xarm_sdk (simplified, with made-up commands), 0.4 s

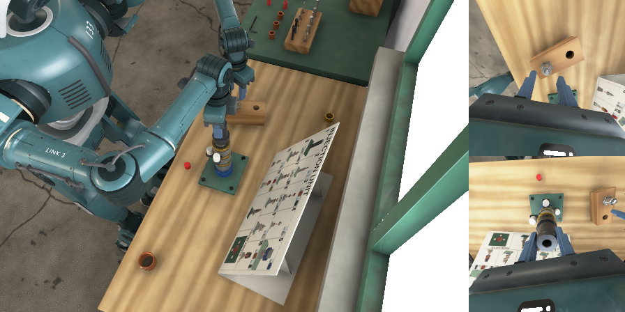R 428 59 241, 0 0 -100, -21 98 0, 36. L 391 271 135, 0 1 -100, 91 -41 0, 41. Base. Camera 682 -443 1032, -20 47 -86, 93 36 -2
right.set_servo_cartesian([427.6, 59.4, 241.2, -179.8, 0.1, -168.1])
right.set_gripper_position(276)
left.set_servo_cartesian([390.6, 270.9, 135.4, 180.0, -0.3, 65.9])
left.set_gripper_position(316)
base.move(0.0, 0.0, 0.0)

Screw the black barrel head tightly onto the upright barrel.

right.set_servo_cartesian([426.9, 58.3, 236.7, -179.8, 0.2, -168.1])
right.set_gripper_position(6)
left.set_servo_cartesian([390.5, 270.9, 135.5, 180.0, -0.3, 65.9])
base.move(-0.2, -0.1, 0.0)
